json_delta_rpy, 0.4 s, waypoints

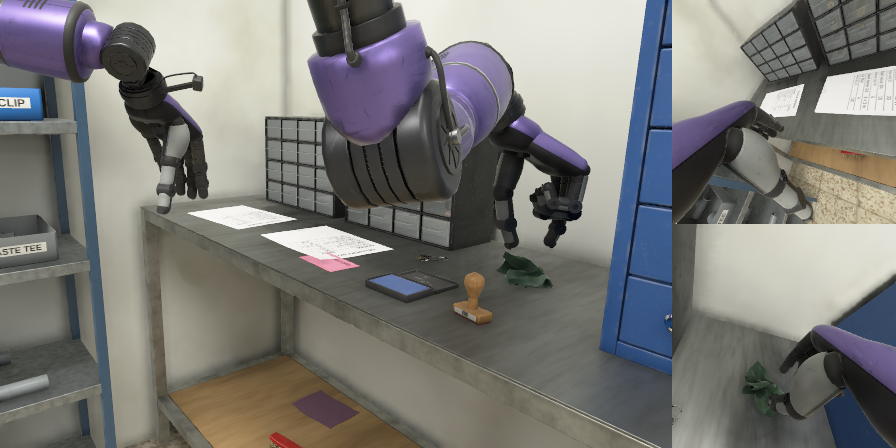R 668 -776 970, -1 0 -100, 26 -96 0, 33, tips 26 41 218, 29 123 220, 9 76 130, -17 70 116, -38 68 105. L 764 -25 1008, 0 0 -100, -100 0 0, 168, tips 26 19 216, 37 -182 218, 7 -183 219, -22 -184 213, -49 -181 180. Camera -349 -502 1207, 97 11 -22, 11 -99 1

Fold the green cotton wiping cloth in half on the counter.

{"right": {"position": {"x": 8.5, "y": 3.9, "z": -10.0}, "rotation": {"roll": 0.5, "pitch": -0.7, "yaw": 17.0}, "thumb": {"thumb_x": 0.0, "thumb_y": -0.2, "thumb_z": 0.0}, "index": {"index_x": 2.0, "index_y": 0.0, "index_z": 0.1}, "middle": {"middle_x": -1.5, "middle_y": 0.6, "middle_z": 0.1}, "ring": {"ring_x": -0.2, "ring_y": 0.2, "ring_z": -0.2}, "little": {"little_x": 0.5, "little_y": 0.0, "little_z": 0.4}}, "left": {"position": {"x": -0.3, "y": -0.5, "z": -0.1}, "rotation": {"roll": 0.0, "pitch": -0.1, "yaw": 0.0}}}
